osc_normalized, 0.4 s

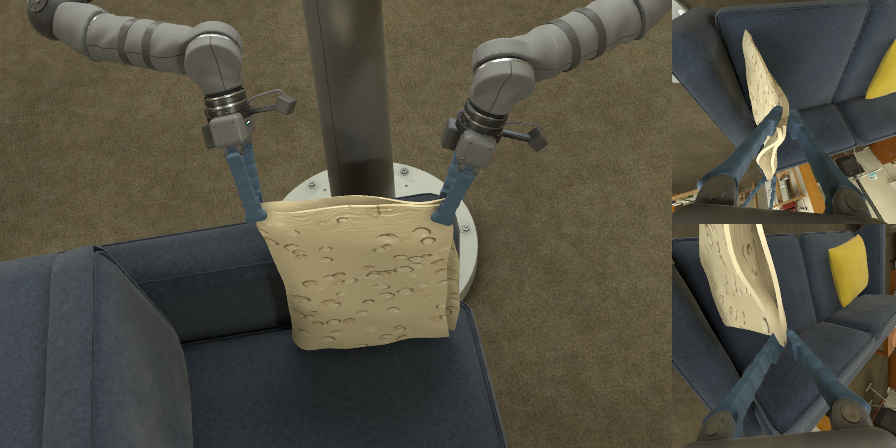R 538 12 860, 52 31 -80, 79 18 59, 3. L 475 295 852, 37 -27 -89, 92 21 33, 4. Camera 1407 499 2091, -56 -23 -79, -27 96 -9

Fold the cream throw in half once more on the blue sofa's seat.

[0.356, 0.082, -0.254, 0.026, -0.116, -0.006, 1.00, 0.362, 0.085, -0.253, 0.037, -0.144, 0.005, 1.00]
